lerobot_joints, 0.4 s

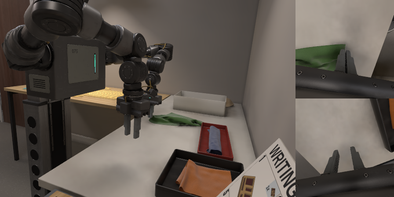R joints 111 26 -114 112 -69 12 99, 491 -193 897, 0 0 -100, 97 -26 0, 30. L joints 100 40 -115 133 -69 -6 84, 386 250 822, 0 -4 -100, -99 12 0, 2. Torso joints 655. Base. Camera 771 -760 1161, -36 91 -22, 92 38 5
{"right_j1.pos": 111.0, "right_j2.pos": 26.2, "right_j3.pos": -114.5, "right_j4.pos": 111.7, "right_j5.pos": -69.4, "right_j6.pos": 12.0, "right_j7.pos": 98.7, "right_grip.pos": 27, "left_j1.pos": 100.4, "left_j2.pos": 40.0, "left_j3.pos": -114.5, "left_j4.pos": 133.5, "left_j5.pos": -69.1, "left_j6.pos": -6.0, "left_j7.pos": 83.5, "left_grip.pos": 1, "t1.pos": 655.1, "forward.pos": 0.0, "left.pos": 0.0, "turn_left.pos": 0.0}

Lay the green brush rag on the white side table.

{"right_j1.pos": 110.8, "right_j2.pos": 27.0, "right_j3.pos": -114.7, "right_j4.pos": 113.7, "right_j5.pos": -69.1, "right_j6.pos": 11.0, "right_j7.pos": 97.1, "right_grip.pos": 27, "left_j1.pos": 99.8, "left_j2.pos": 30.8, "left_j3.pos": -113.3, "left_j4.pos": 133.7, "left_j5.pos": -67.9, "left_j6.pos": -6.9, "left_j7.pos": 92.1, "left_grip.pos": 0, "t1.pos": 654.9, "forward.pos": 0.0, "left.pos": 0.0, "turn_left.pos": 0.0}
